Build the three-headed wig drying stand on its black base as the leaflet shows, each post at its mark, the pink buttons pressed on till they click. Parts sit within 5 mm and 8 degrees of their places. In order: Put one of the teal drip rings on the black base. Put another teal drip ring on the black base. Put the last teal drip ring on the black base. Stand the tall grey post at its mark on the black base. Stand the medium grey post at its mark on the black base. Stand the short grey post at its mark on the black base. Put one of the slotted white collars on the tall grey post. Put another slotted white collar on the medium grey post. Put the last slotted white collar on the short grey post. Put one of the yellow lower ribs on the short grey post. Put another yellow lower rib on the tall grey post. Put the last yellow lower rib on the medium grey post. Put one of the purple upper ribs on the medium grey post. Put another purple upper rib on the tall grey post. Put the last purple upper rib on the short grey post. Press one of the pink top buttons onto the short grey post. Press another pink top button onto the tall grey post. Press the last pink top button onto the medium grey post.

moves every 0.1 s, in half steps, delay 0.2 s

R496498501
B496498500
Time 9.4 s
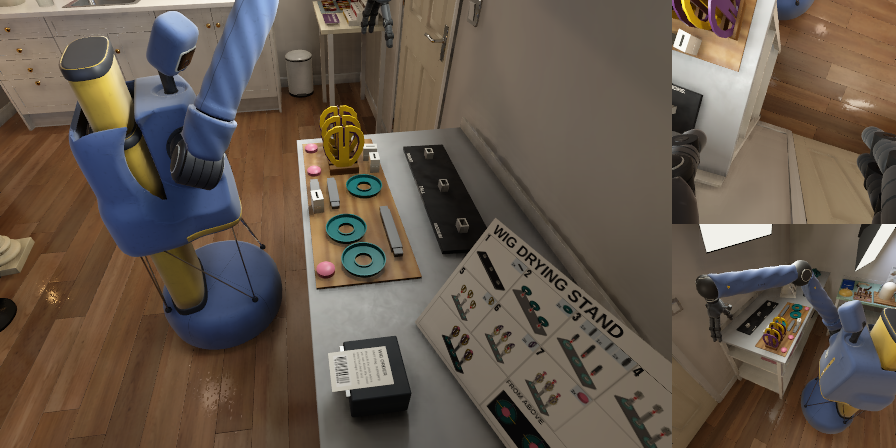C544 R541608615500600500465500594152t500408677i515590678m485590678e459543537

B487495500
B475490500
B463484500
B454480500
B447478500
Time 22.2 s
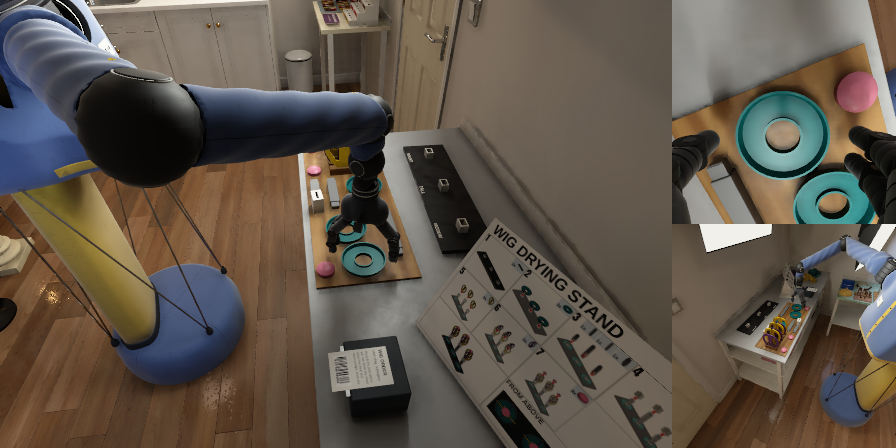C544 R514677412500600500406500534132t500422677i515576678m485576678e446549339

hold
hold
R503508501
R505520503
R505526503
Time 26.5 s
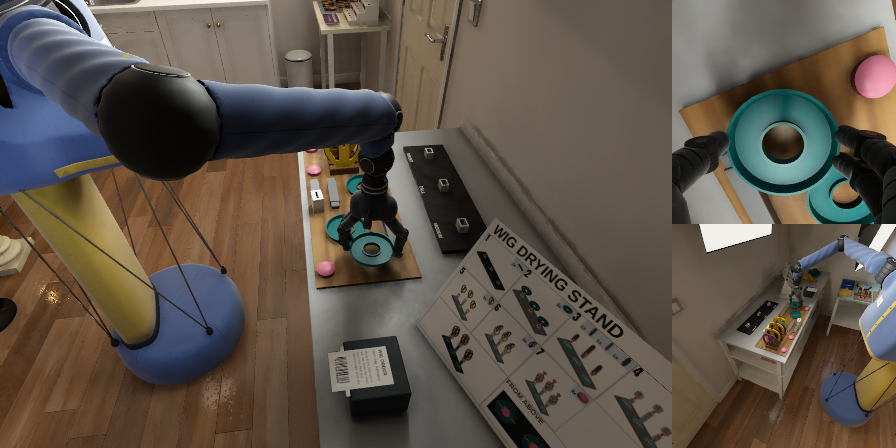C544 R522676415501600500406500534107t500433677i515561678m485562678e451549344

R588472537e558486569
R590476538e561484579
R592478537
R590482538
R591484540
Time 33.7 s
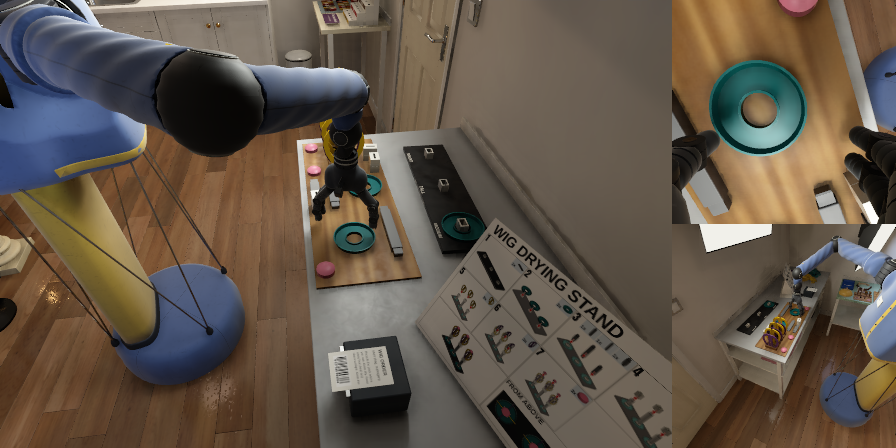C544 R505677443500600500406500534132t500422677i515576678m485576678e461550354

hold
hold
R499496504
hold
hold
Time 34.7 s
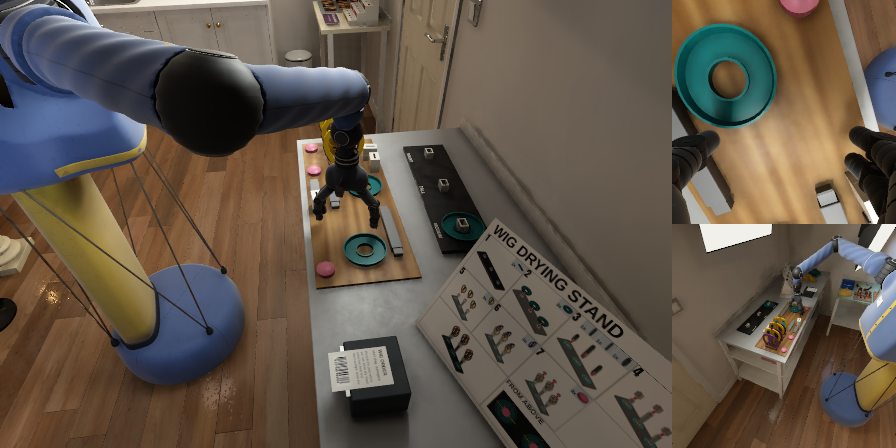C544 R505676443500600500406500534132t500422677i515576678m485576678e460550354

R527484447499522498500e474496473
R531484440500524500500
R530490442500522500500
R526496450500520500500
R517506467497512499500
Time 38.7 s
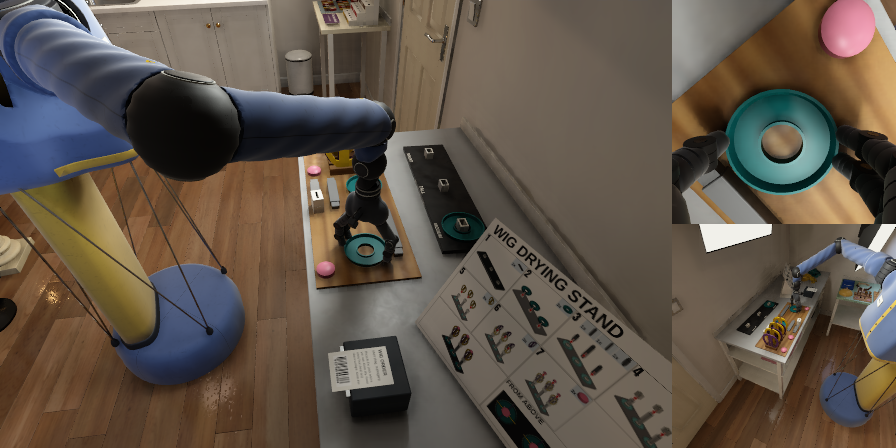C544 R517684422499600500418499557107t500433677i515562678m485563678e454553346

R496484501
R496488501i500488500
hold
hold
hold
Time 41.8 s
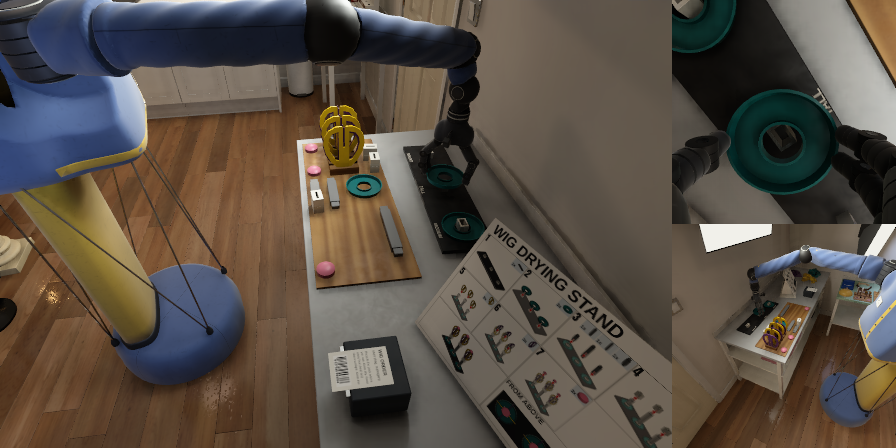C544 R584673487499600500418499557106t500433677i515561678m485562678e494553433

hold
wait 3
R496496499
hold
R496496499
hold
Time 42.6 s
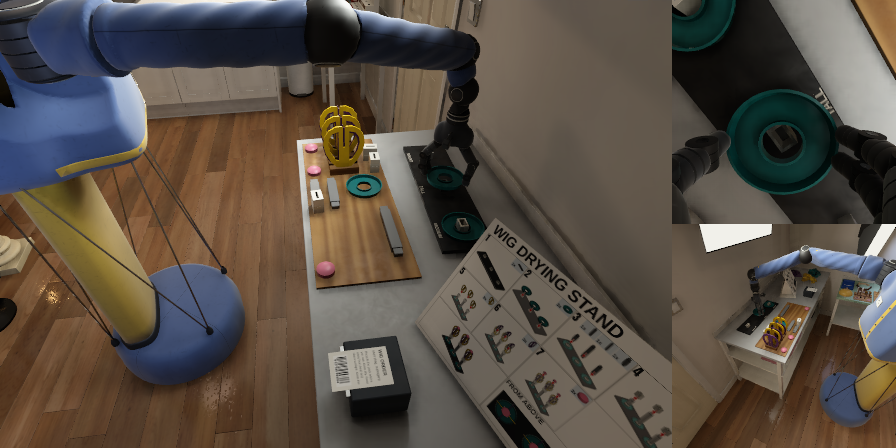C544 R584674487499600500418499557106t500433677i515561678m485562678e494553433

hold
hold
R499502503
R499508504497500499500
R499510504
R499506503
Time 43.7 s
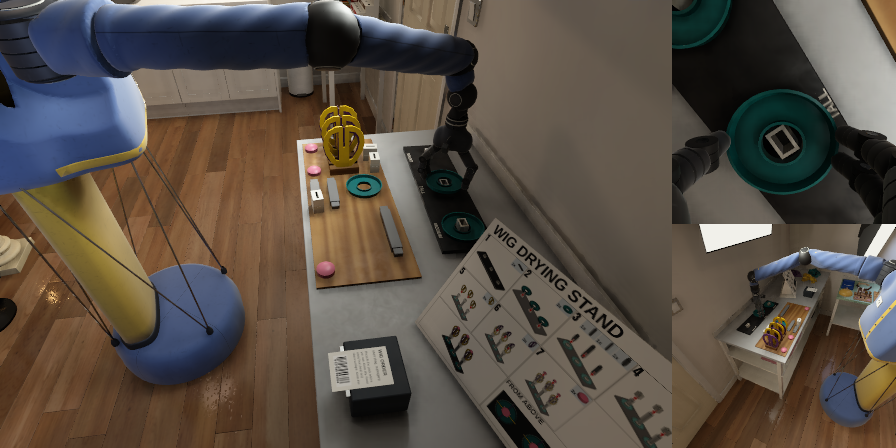C544 R584677487500600499418500557106t500433677i515561678m485562678e494556434

R498512501
R498510501
R496508501
R496504501
hold
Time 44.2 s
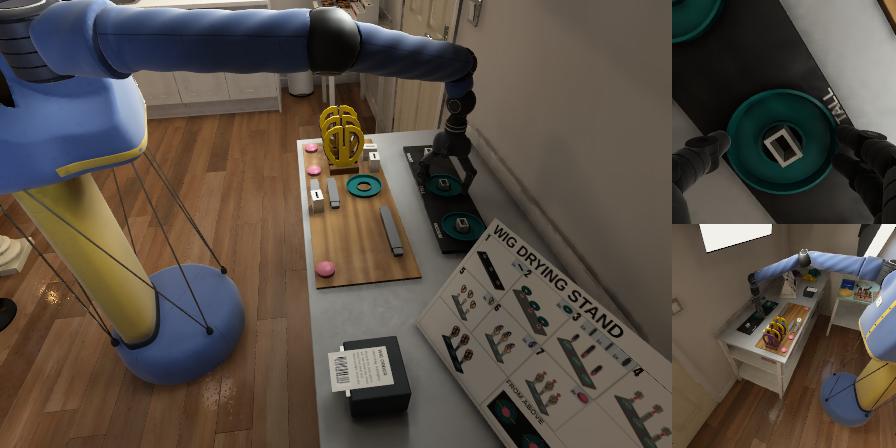C544 R584682487500600499418500557106t500433677i515561678m485562678e494559436

hold
Rt500512501i500492500m500492500
R496496501t500504500i500497500m500497500
Rt500499500i500501500m500501500
Rt500498500i500502500m500502500
R498494501t500497500i500503500m500503500
R498492501t500496500i500504500m500504500
R496484501t500490500i500512500m500512500
R490474501t500492500i500512500m500512500
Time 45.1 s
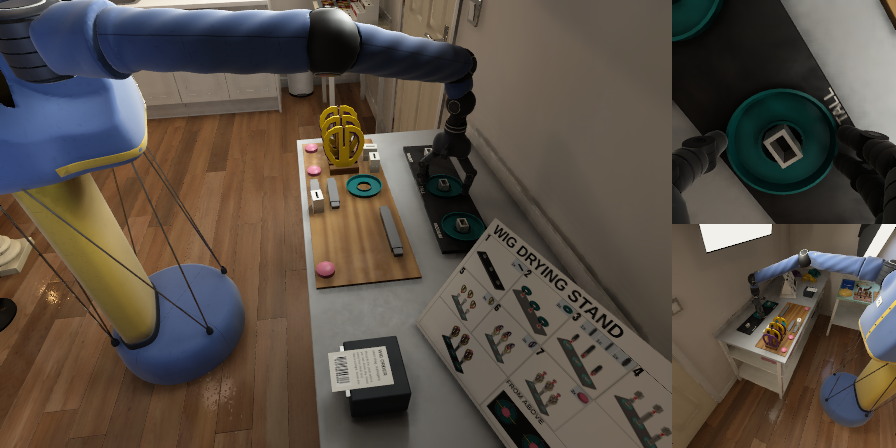C544 R584682487500600499418500557112t500430676i515564678m485564678e494559436

R472464503
R451460503t500499500
R424462506e492468437
R403470506
R391480508
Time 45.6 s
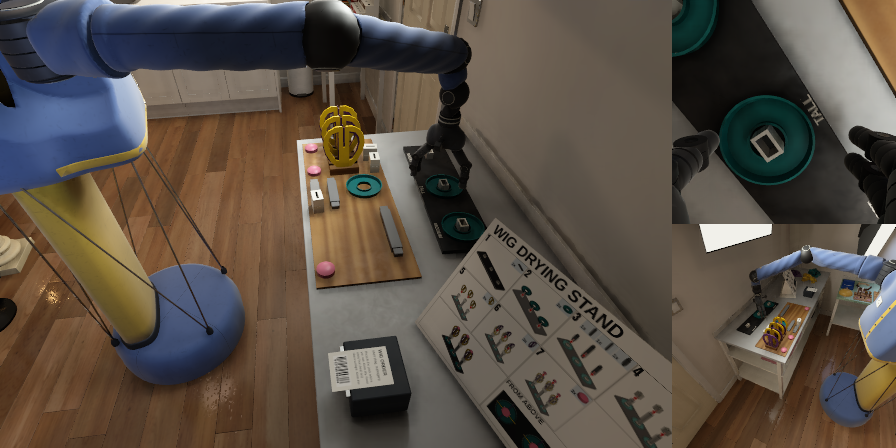C544 R577675488501600499418501557132t500422676i515576678m485576678e493554429

R390488510
R388494511
R389496513e488500449
R386500512e488500458
R389502513503500503500e489502466
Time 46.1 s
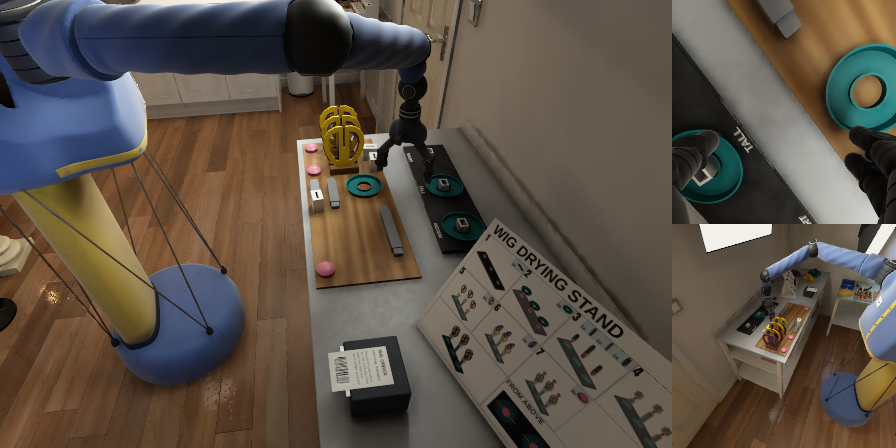C544 R549672490501600499418502557133t500421676i515576678m485576678e489549409

R403506511e491512473
R421506509
R443514506
R461516504
R480514502
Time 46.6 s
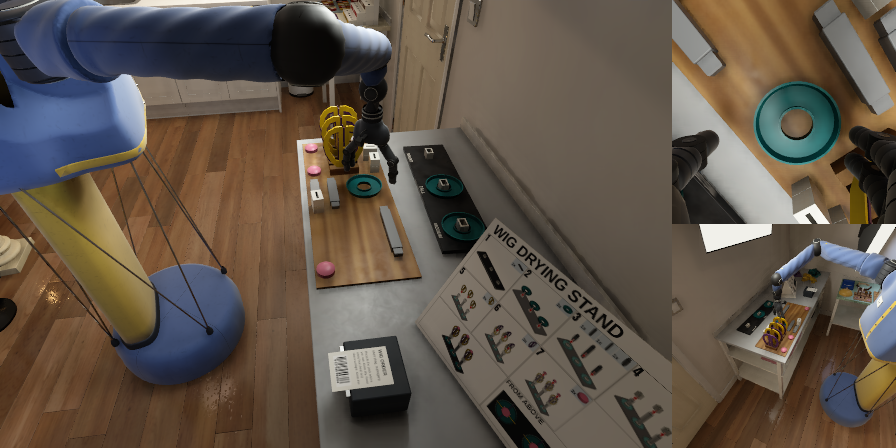C544 R524673493501600500418501557133t500421676i515576678m485576678e486549399

R492514501
R496508501
hold
hold
hold
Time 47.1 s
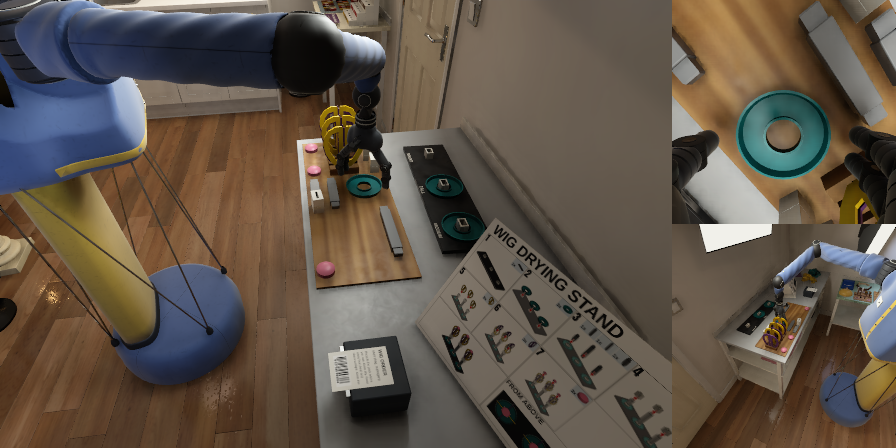C544 R521677493500600500418500557133t500421676i515576678m485576678e486551398

hold
hold
R501498502
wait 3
R499514503499500498500
R499530504
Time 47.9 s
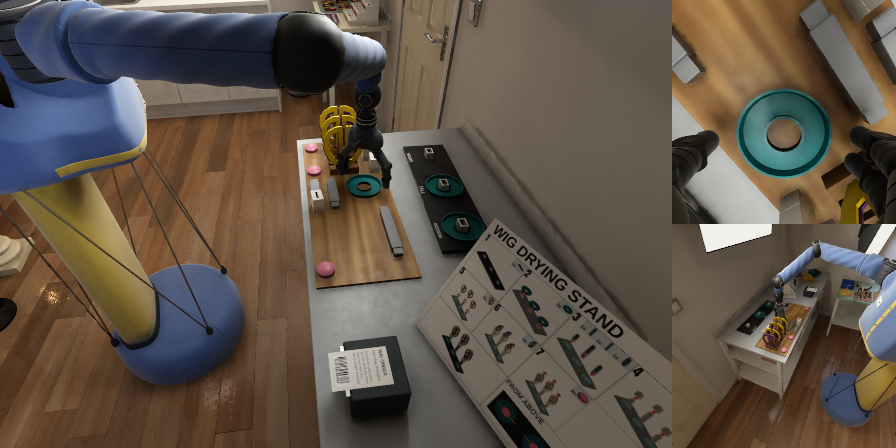C544 R521677493500600500418500557133t500421676i515576678m485576678e486552399

R499534504
R499524503
R497512499
R497502499
hold
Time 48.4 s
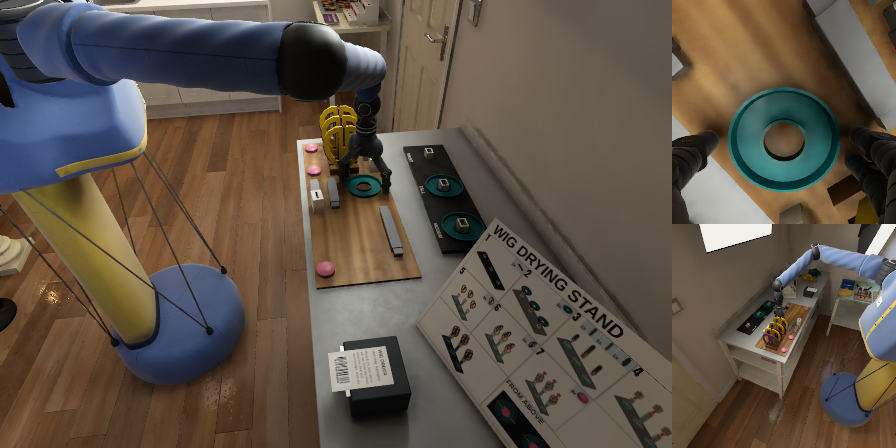C544 R521685494500600500418500557133t500421676i515576678m485576678e487555400

hold
Rt500507500i500496500m500496500
Ri500495500
Ri500495500m500496500
Ri500495500m500495500
Ri500495500
Rt500501500i500495500m500495500
Rt500503500i500495500m500495500
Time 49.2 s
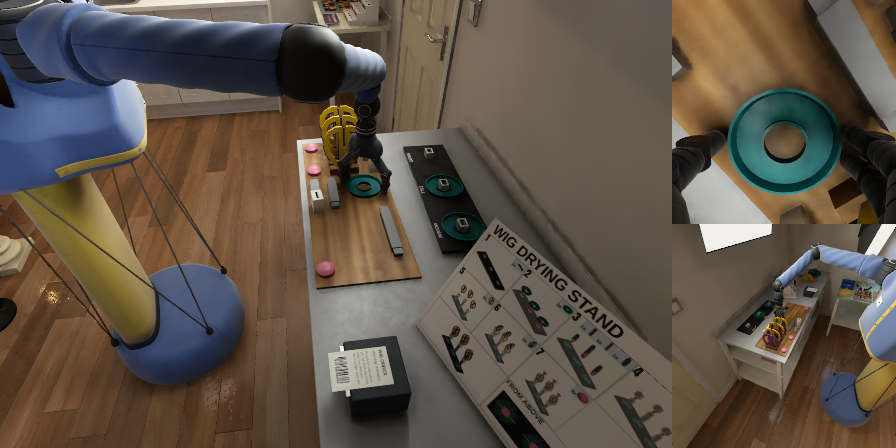C544 R521685493500600500418500557119t500428676i515569678m485570678e487556400

Rt500503500i500495500m500495500
Rt500504500i500495500m500495500
Rt500504500i500495500m500495500
Rt500499500i500495500m500495500
Rt500504501i500496501m500497501
Rt500510502i500493501m500494501
Rt500516501i500491500m500491500
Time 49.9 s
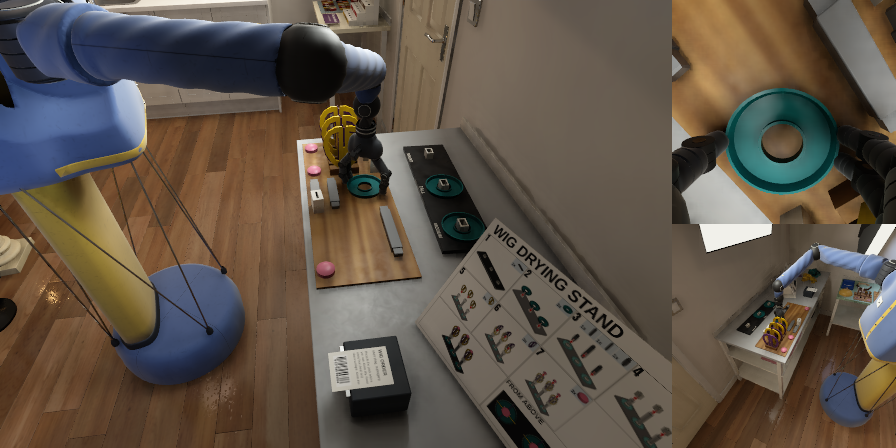C544 R521685493500600500418500557109t500431676i515562678m485563678e487556400

Ri500491500m500491500
Rt500516500i500488500m500489500
R496496501
R496494501m500488500
R499490503
R499486503
R498484501
Re501490502
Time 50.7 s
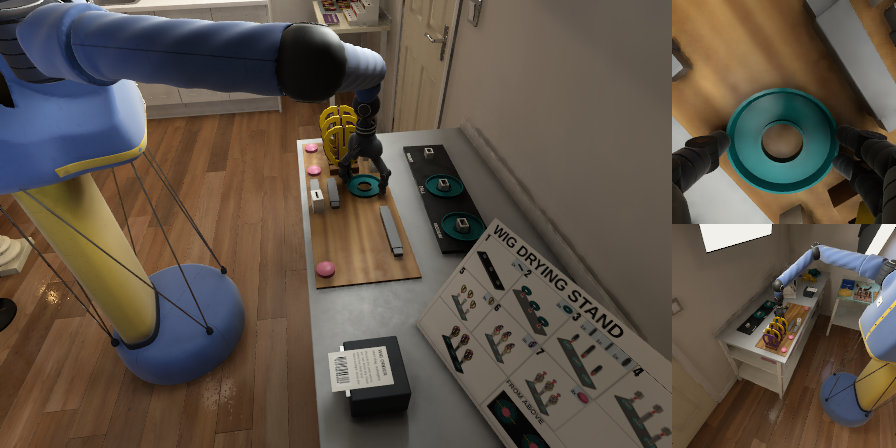C544 R521684493501600500418500557107t500433677i515562678m485563678e487555400

R496494501
hold
hold
R498480501
R498462501
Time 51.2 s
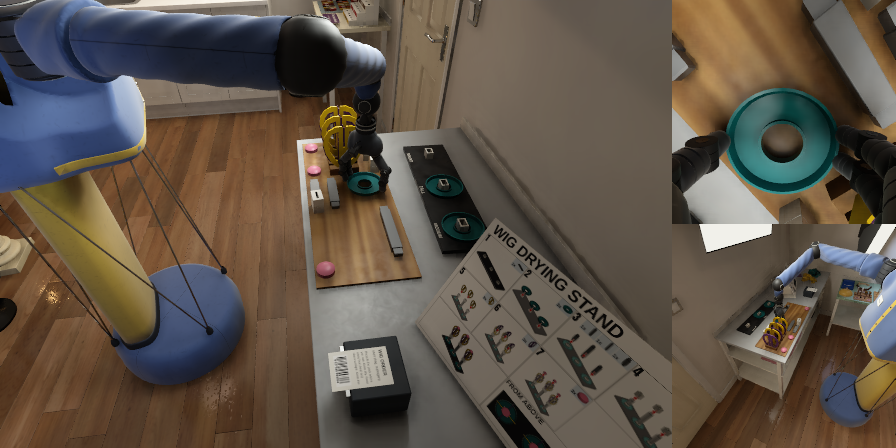C544 R521682494500600500418500557107t500433677i515562678m485562678e487553400

R499442503
R506432504
R526426510e502446520
R549426514e505432536
R568428522e508446544
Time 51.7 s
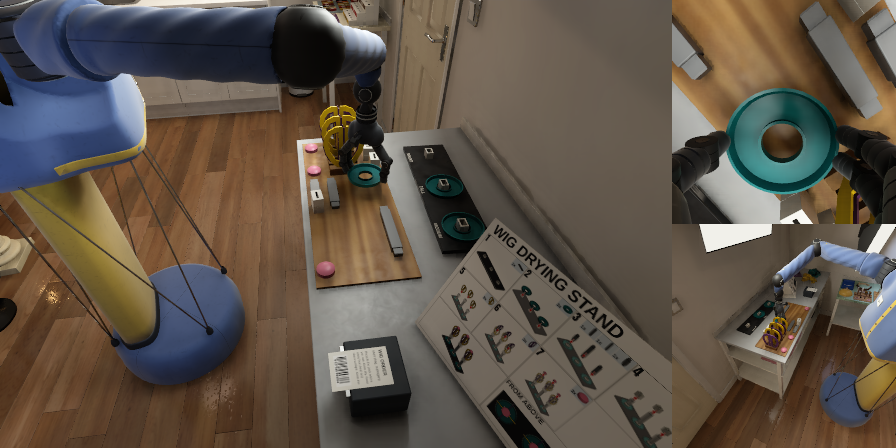C544 R522672494501600501418500557107t500433677i515562678m485562678e486548398

R578438527e512466555
R584450534
R591460540497500499500
R589476543
R589486547
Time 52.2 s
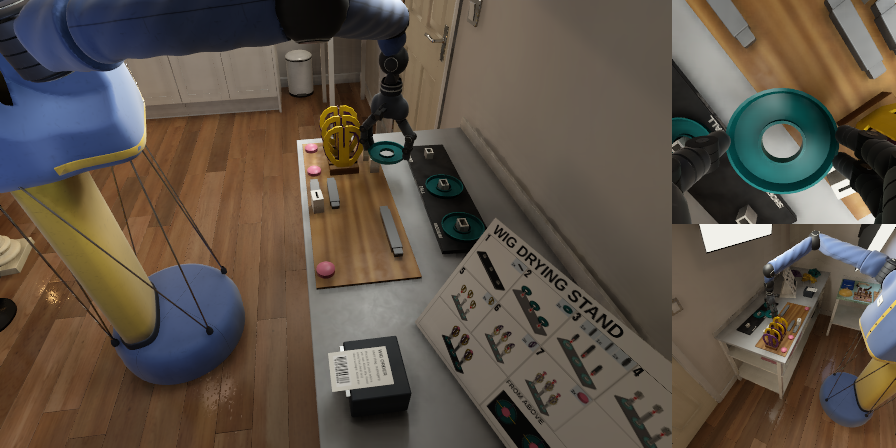C544 R538656499500600500418500557107t500433677i515562678m485562678e488535410

R587498549e515516598
R584506553e513520611
R584516557e509530625
R580524560
R571528557
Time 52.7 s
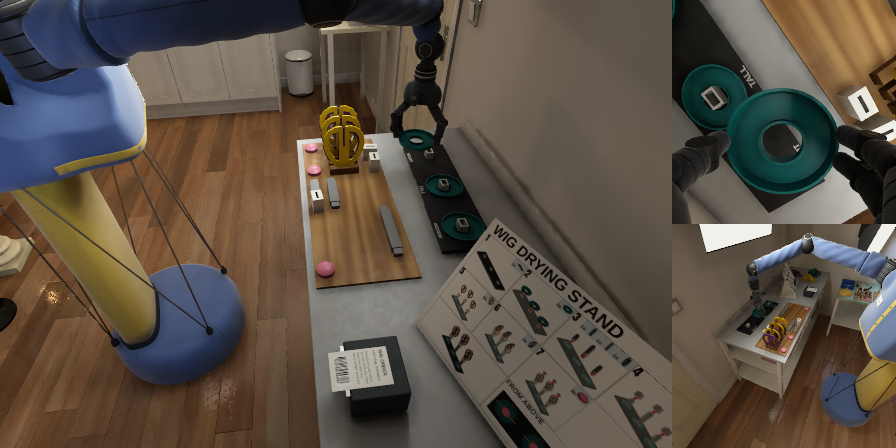C544 R563653510499600500418500557107t500433677i515562678m485562678e493537436

R562532554
R548538552
R534544552e473578643
R513544548e472566616
R485538537e489538544
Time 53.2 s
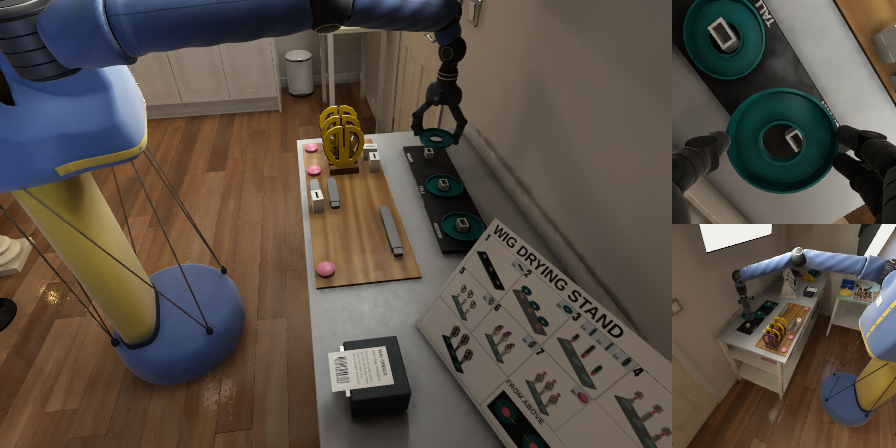C544 R584662527499600500418499557106t500433677i515561678m485562678e492550472

R466530519e506520487
R468520504
R479514499
R487514500
R494512500
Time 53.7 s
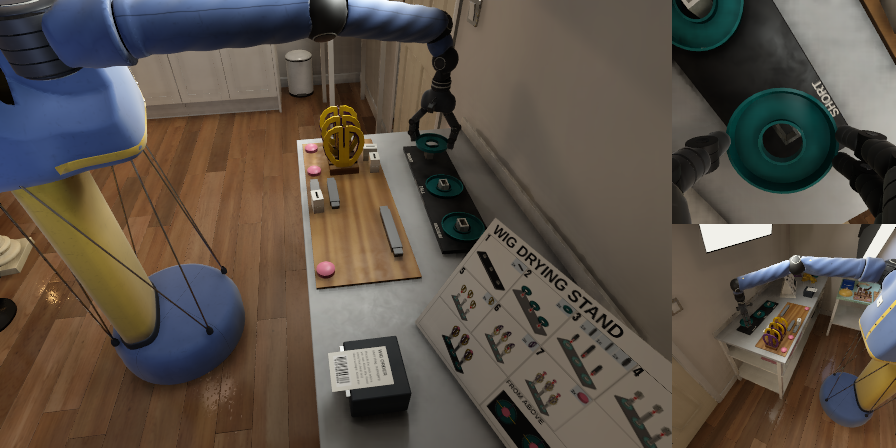C544 R583671535500600499418501557106t500433677i515561678m485562678e490556479

R494506502
hold
hold
R495500497499500498500
R495506497497500499500
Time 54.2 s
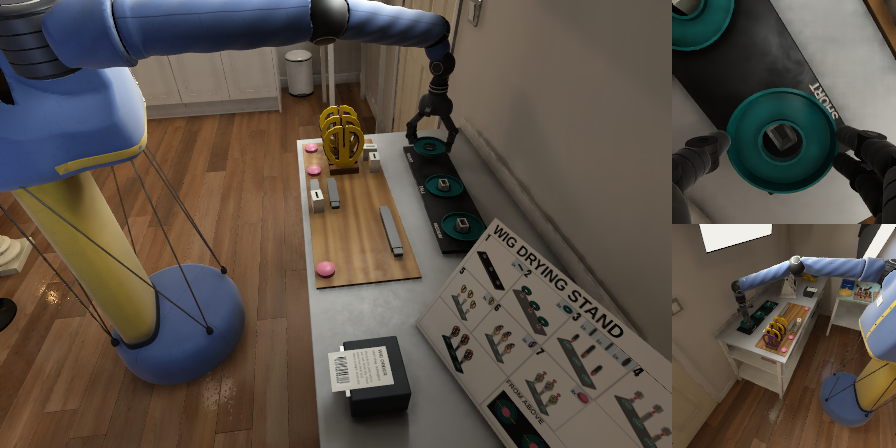C544 R582674535500600499418501557106t500433677i515561678m485562678e491557478

R495510497497500499500
R496508501
R497506499
R496506499
R496510499
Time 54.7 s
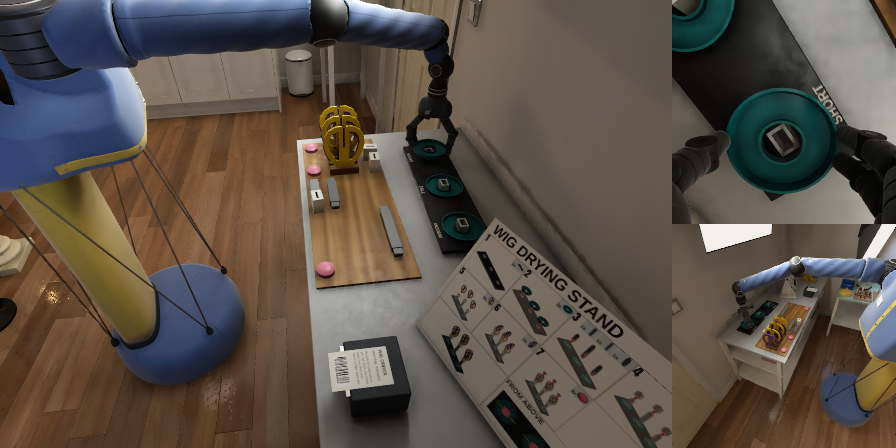C544 R582676534501600498418502557106t500433677i515561678m485562678e490558479

R496514499
R496516499
R496514499
R496512499
R496508501
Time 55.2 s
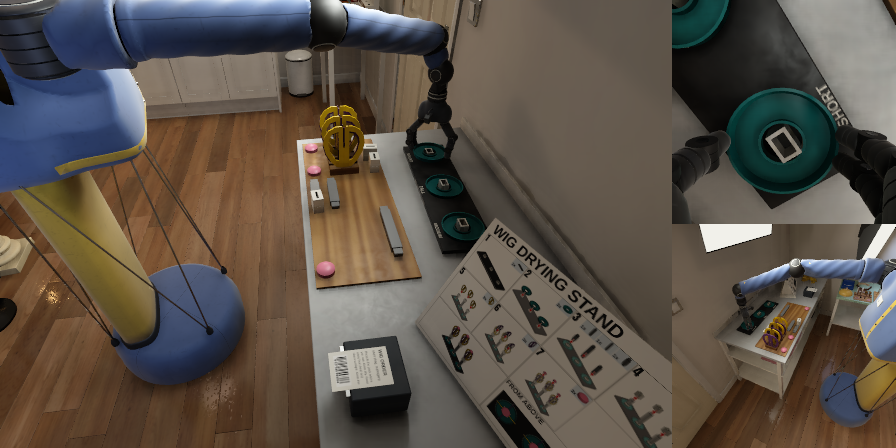C544 R582680534501600498418502557106t500433677i515561678m485562678e490561480

R496504501
hold
hold
R495496497t500507500i500494500m500494500
R495494497t500501500i500500501m500500501
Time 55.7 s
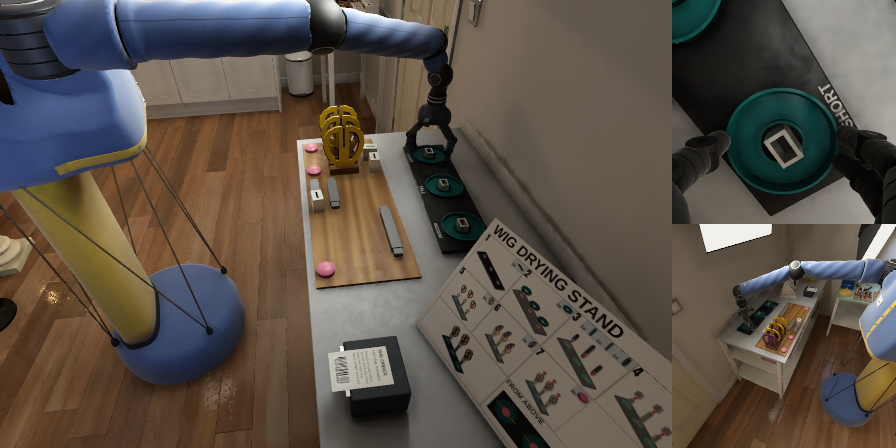C544 R582682535501600498418502557106t500433677i515561678m485562678e490564481

Rt500499500i500502500m500501500
Rt500497500i500503500m500502500
Rt500496500i500503500m500503500
R496492499t500493500i500508500m500508500
R496482499t500492500i500511500m500511500
R492474496m500508500
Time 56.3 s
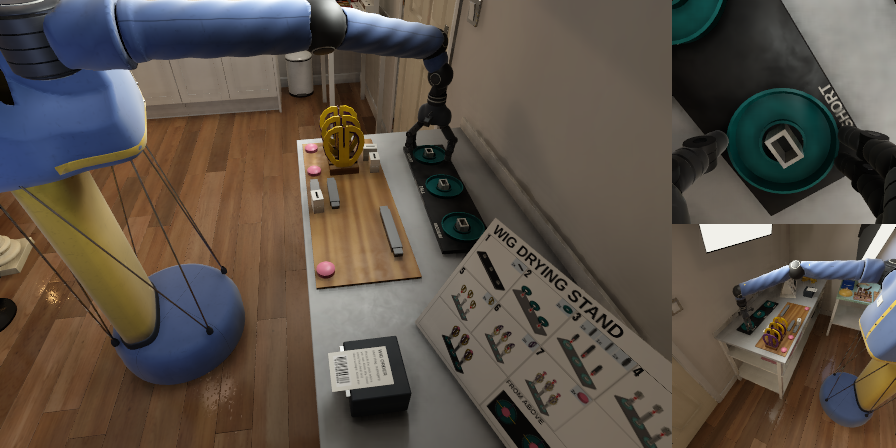C544 R582682534501600498418502557111t500431677i515564678m485565678e490563481

R484468476t500497500
R474466452502496499500
R467470431504492501500
R460476423504488501500t500501500
R457480419506484500500t500501500
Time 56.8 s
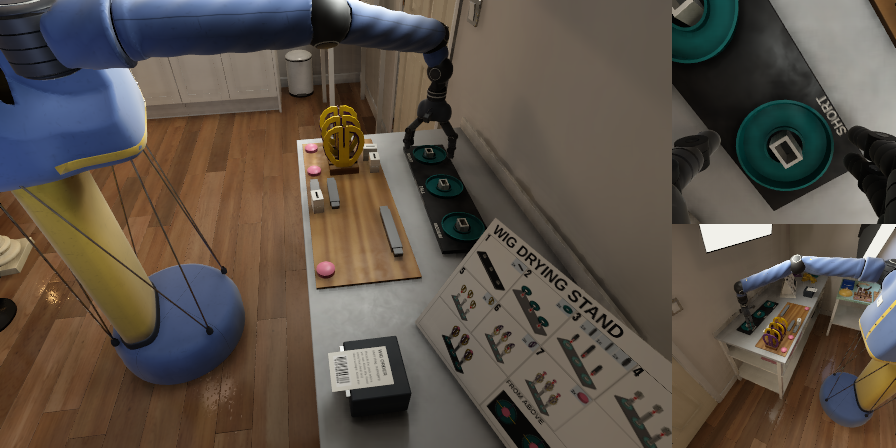C544 R580676530502600498417503556130t500422677i515575678m485575678e492556469

R454482410507480502500e500470363
R453482402509478501500e492472364
R453482400509476501500
R453484400509476501500
R453486400509476501500
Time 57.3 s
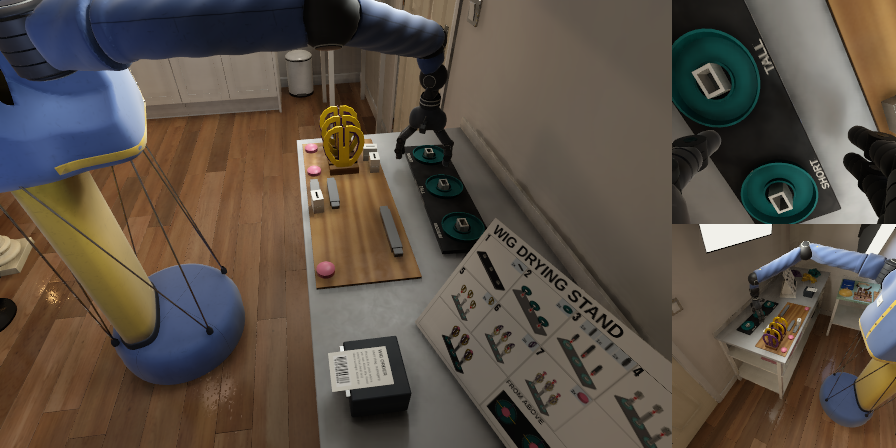C544 R569671507503600504409501543130t500423677i515575678m485575678e493545431

R453488402508478499500
R454490403508478499500
R455492401509476501500e459494391
R457496400509476501500e457500400
R455498399509478501500e454506403
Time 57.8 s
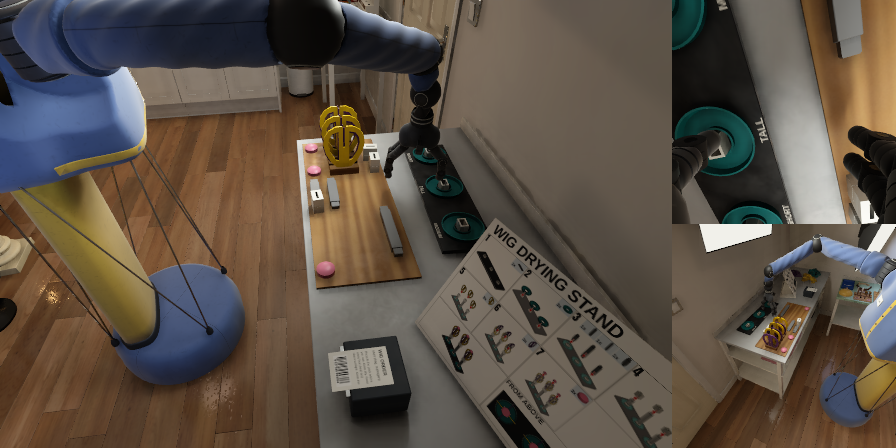C544 R557668480503599512402500522130t500423677i515575678m485575678e485541396

R453498402508478499500e447504402
R454500403508478499500
R455504401508478499500
R460504410506482500500e447532420
R464504421504488501500e454534437
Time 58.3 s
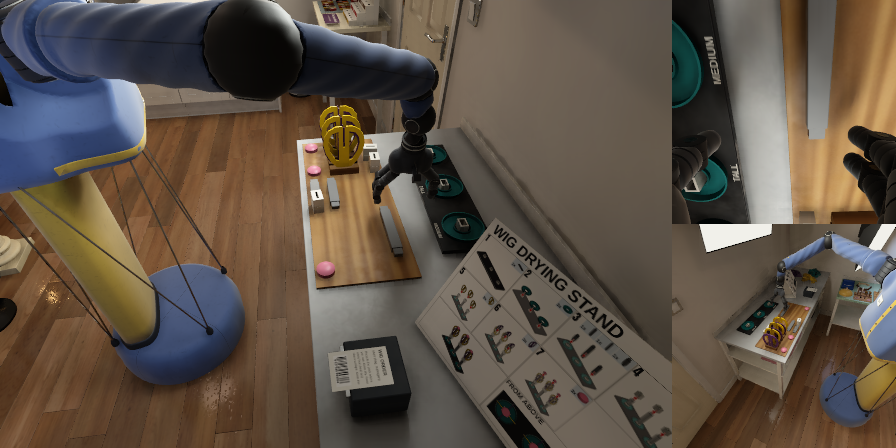C544 R545669454500598521400500501130t500423677i515575678m485575678e470541368

R472506440
R481510460
R487514479
R495516491
R499510498
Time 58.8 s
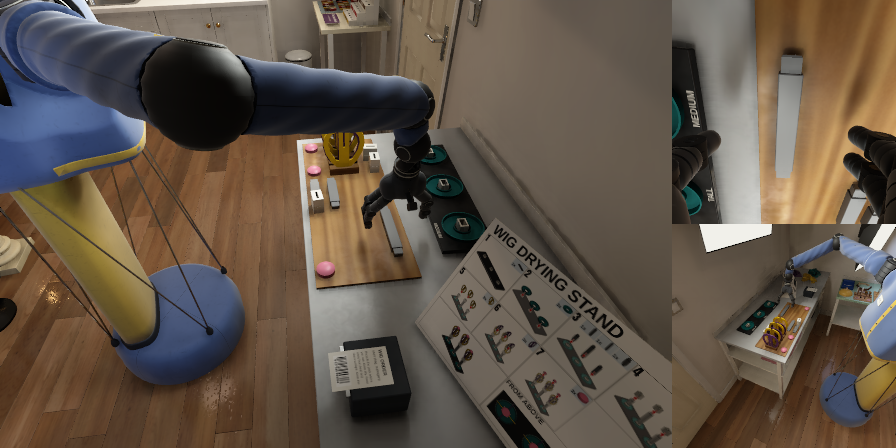C544 R537671435498597524400501491130t500423677i515575678m485575678e458546351

R498502501500498500500
hold
hold
R496498501t500501500
R498504501t500509500i500492500m500492500
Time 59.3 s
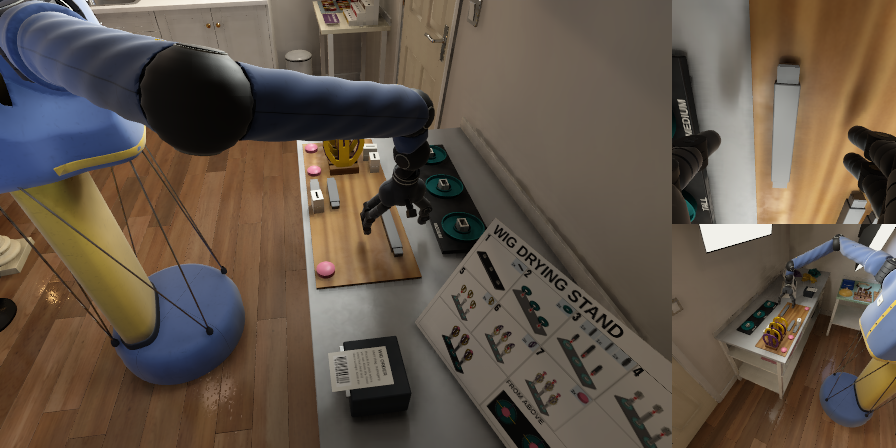C544 R537674433498597524400500490130t500423677i515575678m485575678e458547351

R498512501500502500500t500512500i500489500m500489500
R498516501i500489500m500489500
R498516501t500506500i500489500m500489500
R498516501t500504500i500489500m500489500
R499516503t500505500i500489500m500489500
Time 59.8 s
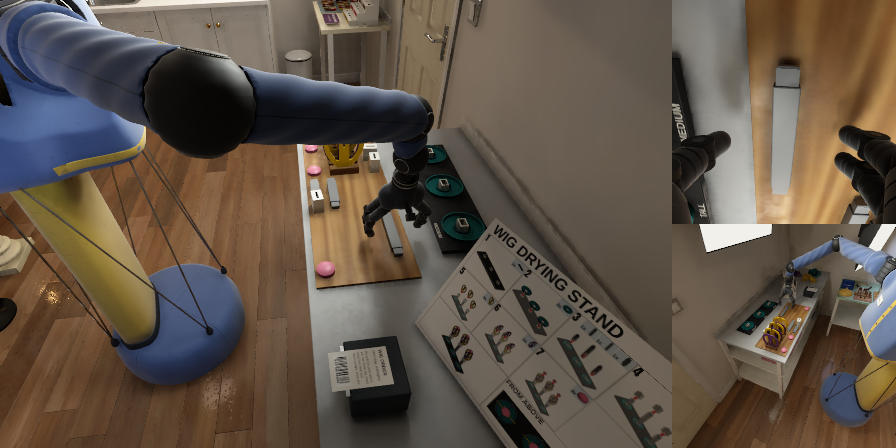C544 R537677433498597524400500491108t500434677i515565678m485564678e458549351

R499516503t500507500i500489500m500489500
R498516501t500508500i500488500m500488500
R498518501t500509500i500488500m500488500
R496516501t500508500i500488500m500488500
R497508503t500509500i500488500m500488500
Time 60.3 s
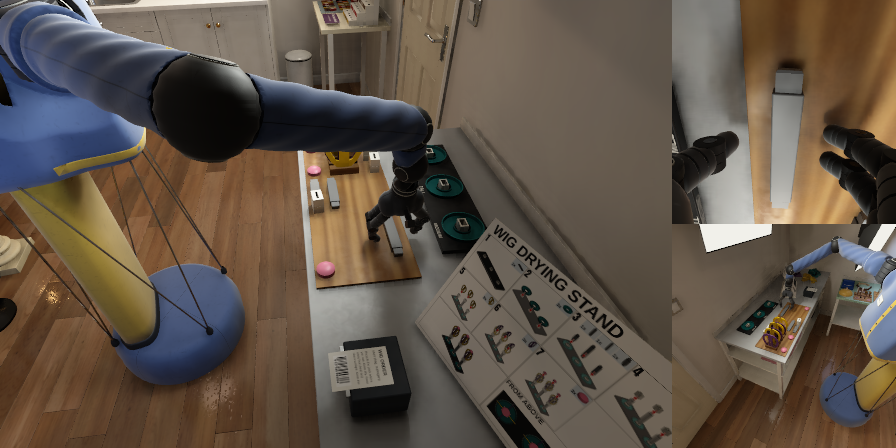C544 R537683433498597524400500491082t500443677i515547678m485547678e460551353

Rt500512500i500488500m500488500
Rt500512500i500488500m500494500
R500502500499500498500t500512500i500495500m500495500
Rt500505500i500495500m500494500
R498502501t500505500i500495500
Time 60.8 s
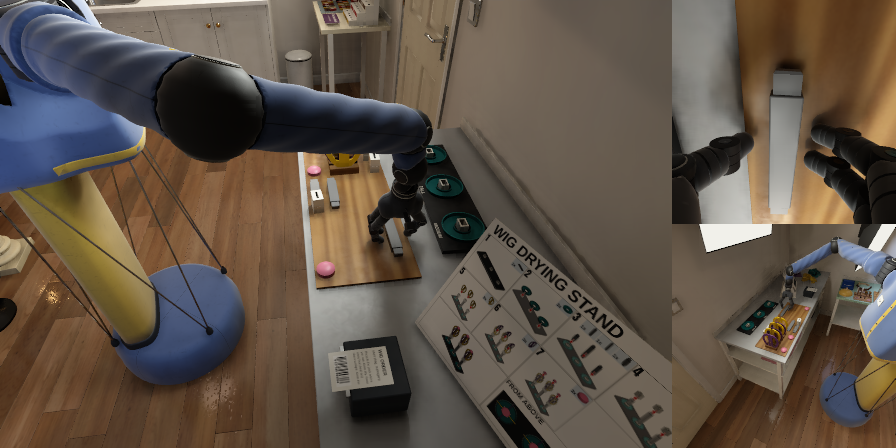C544 R537684433497597524400499491053t500459677i515536678m485532678e460552354

Rt500505500m500494500
Rt500505500m500494500
Rt500505500i500495500m500494500
Rt500505500m500494500
Rt500505500i500499500m500494500
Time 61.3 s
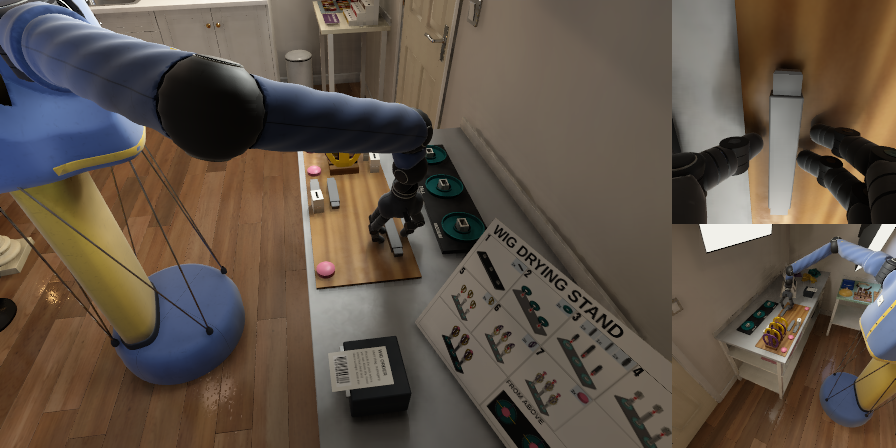C544 R537684433497597523400499491040t500468677i515536678m485524678e461552354

Rt500502500m500498500
Rt500508497i500493498m500493497
Rt500516494i500485497m500487494
Rt500524491i500479495m500481492
Ri500486497m500480492
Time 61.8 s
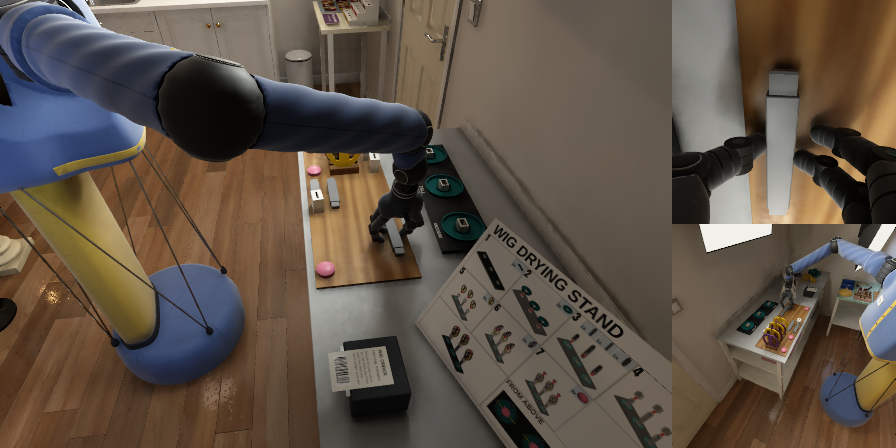C544 R537684433497597523400499491033t500472676i515534677m485520678e461552354

Rt500521492i500490497m500476491
R496490501i500491498
R496484501
R498480501t500516494i500495499m500479493
R498480501t500514496i500497499m500481494
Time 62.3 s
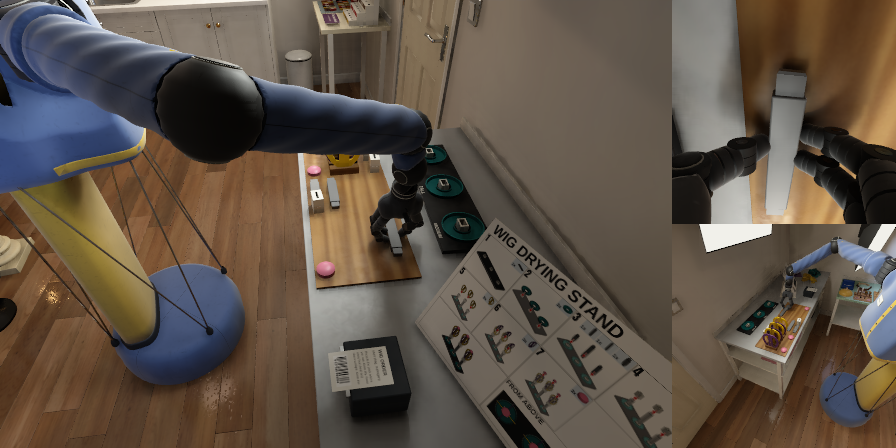C544 R537684433498597524400500491024t500475675i515523676m485521678e460552353

hold
R496492501t500516494i500494498m500479492
Rt500519493i500492498m500478492
Rt500521492i500490497m500476491
R499496503m500476490
R502484506499498498500e506490506
